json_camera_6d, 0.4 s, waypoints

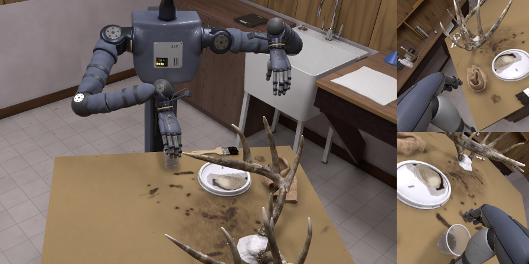R -96 54 1795, -7 83 56, 38 54 -75, 95, tips 15 -8 124, 21 102 126, 4 102 125, -12 102 122, -28 101 104. L 287 -182 1828, -6 83 56, -17 -56 81, 96, tips 15 12 123, 21 -106 124, 4 -106 125, -13 -107 122, -28 -104 102. Camera 2068, 6 -83 -56
{"right": {"position": [-0.096, 0.054, 1.795], "rotation": [0.923, -0.162, 0.350, 0.380, 0.538, -0.752], "gripper": 0.095, "thumb": [0.015, -0.008, 0.124], "index": [0.021, 0.102, 0.126], "middle": [0.004, 0.102, 0.125], "ring": [-0.012, 0.102, 0.122], "little": [-0.028, 0.101, 0.104]}, "left": {"position": [0.287, -0.182, 1.828], "rotation": [-0.984, 0.040, -0.173, -0.165, -0.560, 0.812], "gripper": 0.096, "thumb": [0.015, 0.012, 0.123], "index": [0.021, -0.106, 0.124], "middle": [0.004, -0.106, 0.125], "ring": [-0.013, -0.107, 0.122], "little": [-0.028, -0.104, 0.102]}}

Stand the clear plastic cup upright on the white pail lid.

{"right": {"position": [-0.098, 0.080, 1.811], "rotation": [0.923, -0.163, 0.349, 0.380, 0.537, -0.753], "gripper": 0.095, "thumb": [0.015, -0.008, 0.124], "index": [0.021, 0.101, 0.125], "middle": [0.004, 0.102, 0.125], "ring": [-0.013, 0.103, 0.122], "little": [-0.028, 0.101, 0.104]}, "left": {"position": [0.287, -0.183, 1.828], "rotation": [-0.984, 0.040, -0.173, -0.165, -0.560, 0.812], "gripper": 0.096, "thumb": [0.015, 0.012, 0.123], "index": [0.021, -0.106, 0.124], "middle": [0.004, -0.106, 0.125], "ring": [-0.013, -0.107, 0.122], "little": [-0.028, -0.104, 0.102]}}
